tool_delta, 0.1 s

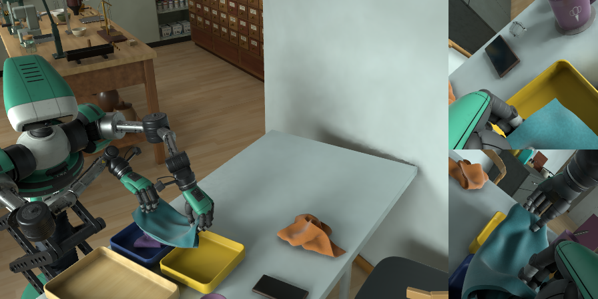R -305 943 1377, 21 97 -15, 78 -25 -57, 8, tips 15 39 122, 21 61 125, 4 62 125, -13 58 122, -27 58 109. L -147 945 1253, -17 98 13, -78 -21 58, 6, tips 15 -39 123, 21 -60 125, 4 -61 125, -13 -55 122, -28 -56 110. Base. Camera 1075, -3 47 88, 100 6 0

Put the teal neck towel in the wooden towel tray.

R500500500500500500492t502515494i500490497m500494498r500499500l500500500 L500500500500500500494t502483494i499512496m500507497r500501500l500500500 B500491500
